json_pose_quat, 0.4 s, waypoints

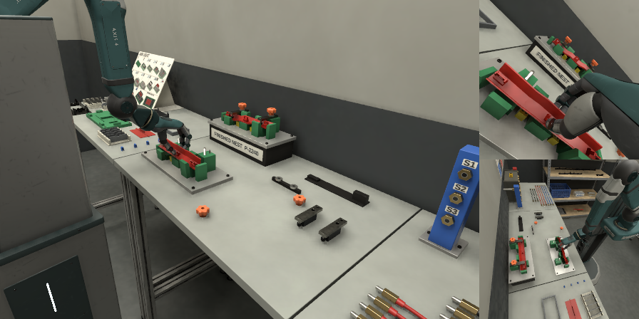R 16 -455 58, -4 -25 -97, -11 -96 25, 16, tips 16 32 124, 20 63 125, 4 64 124. Base. Camera -753 70 445, 62 -66 -42, -72 -69 3
{"arm": {"position": [0.016, -0.455, 0.058], "rotation": [0.126, 0.990, -0.057, -0.015], "gripper": 0.016, "thumb": [0.016, 0.032, 0.124], "index": [0.020, 0.063, 0.125], "middle": [0.004, 0.064, 0.124]}, "base": [0.000, 0.000, 0.000]}

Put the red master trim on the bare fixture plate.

{"arm": {"position": [0.016, -0.455, 0.057], "gripper": 0.001, "thumb": [0.017, 0.043, 0.120], "index": [0.020, 0.056, 0.123], "middle": [0.004, 0.062, 0.124]}, "base": [0.000, 0.000, -0.001]}
